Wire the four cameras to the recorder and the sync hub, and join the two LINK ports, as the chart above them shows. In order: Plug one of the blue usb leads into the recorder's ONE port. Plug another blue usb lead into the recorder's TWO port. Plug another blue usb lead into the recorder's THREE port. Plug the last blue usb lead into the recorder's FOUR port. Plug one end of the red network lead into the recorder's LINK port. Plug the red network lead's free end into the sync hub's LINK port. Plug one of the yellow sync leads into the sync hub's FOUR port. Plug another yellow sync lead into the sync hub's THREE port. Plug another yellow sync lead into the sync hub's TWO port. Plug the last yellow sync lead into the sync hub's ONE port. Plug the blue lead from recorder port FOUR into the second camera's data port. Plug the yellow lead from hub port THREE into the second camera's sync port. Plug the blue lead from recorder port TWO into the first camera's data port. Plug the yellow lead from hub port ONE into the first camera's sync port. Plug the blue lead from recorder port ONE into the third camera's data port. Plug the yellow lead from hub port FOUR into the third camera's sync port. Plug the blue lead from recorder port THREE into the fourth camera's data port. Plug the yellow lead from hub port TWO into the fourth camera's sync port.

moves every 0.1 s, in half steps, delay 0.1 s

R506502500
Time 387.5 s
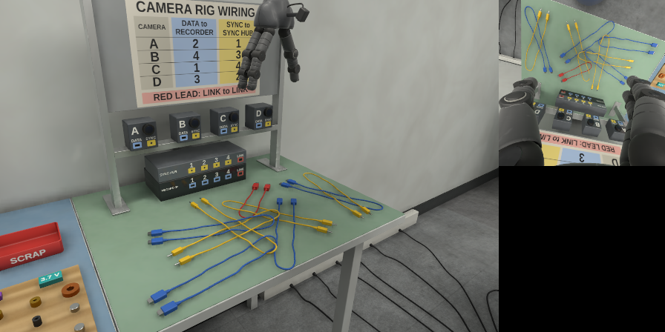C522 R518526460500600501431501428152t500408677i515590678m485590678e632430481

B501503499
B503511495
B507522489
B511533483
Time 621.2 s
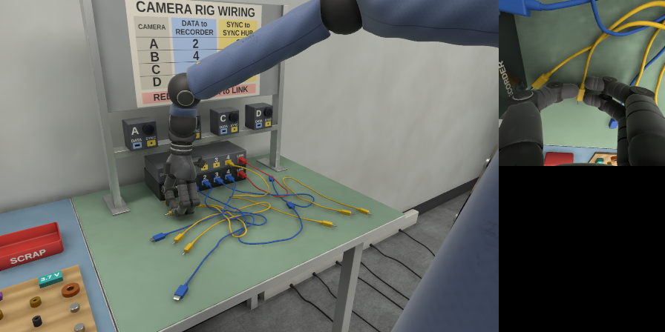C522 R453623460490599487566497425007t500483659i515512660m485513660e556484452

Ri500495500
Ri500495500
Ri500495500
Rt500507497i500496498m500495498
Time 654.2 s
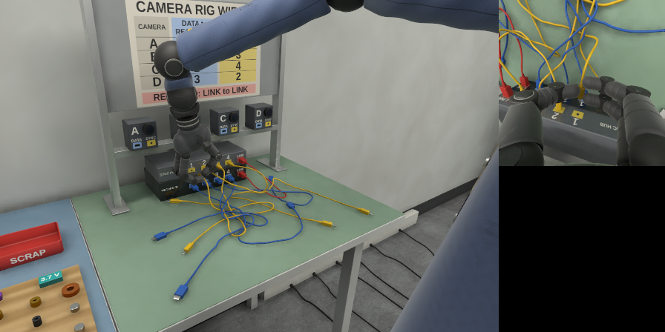C522 R468602478512596523421524443003t500486659i515510661m485513661e555473449

R499496497
hold
hold
hold
hold
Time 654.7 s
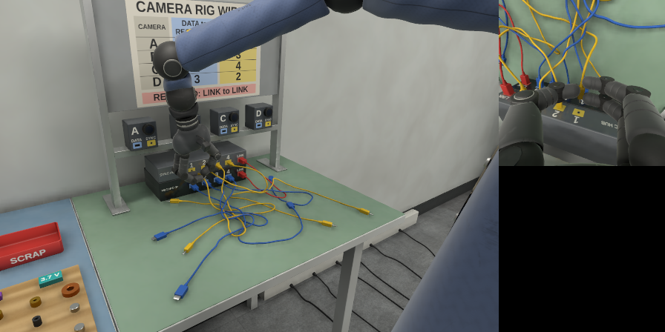C522 R468602478512596524421524443003t500486659i515510661m485513661e555473449

hold
R493496506501498503500
R487494514503498503500
R487494518
R486496516
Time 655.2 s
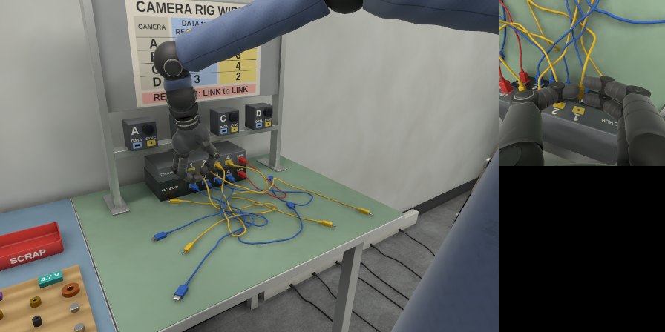C522 R466602480511596525422524443003t500486659i515510661m485513661e555473449

R490498513
R492498507
R493500506
R494502504
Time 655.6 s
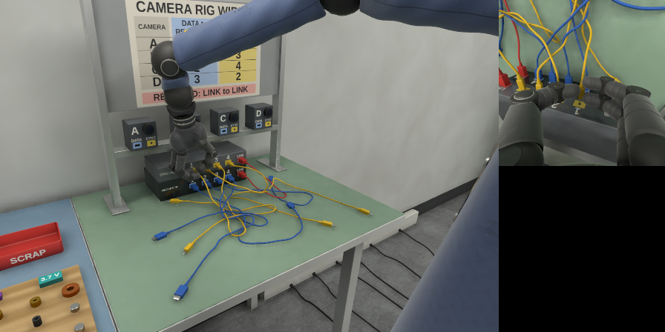C522 R464602483511596525422524443003t500486659i515510661m485513661e553475448

R496502505
R496498505
R495494502
hold
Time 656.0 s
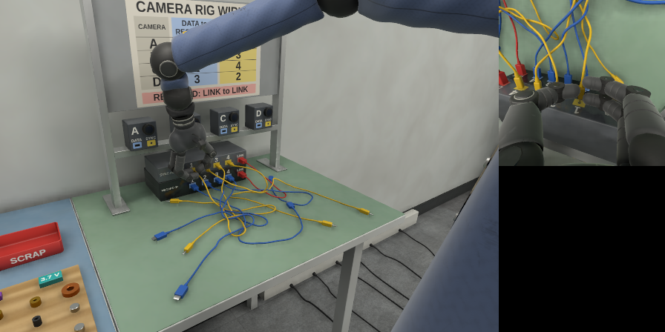C522 R464602485511596526422524443003t500486659i515510661m485513661e552475448

R498496499
R498496499
hold
hold
R495496502
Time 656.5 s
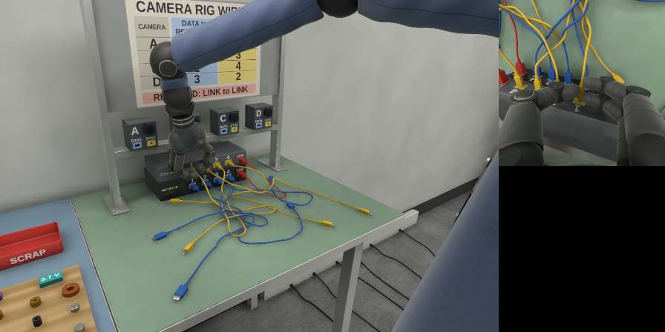C522 R463602485511596526422524443003t500486659i515510661m485513661e552475448

R493496506
R492496507
R491496509
R491496511
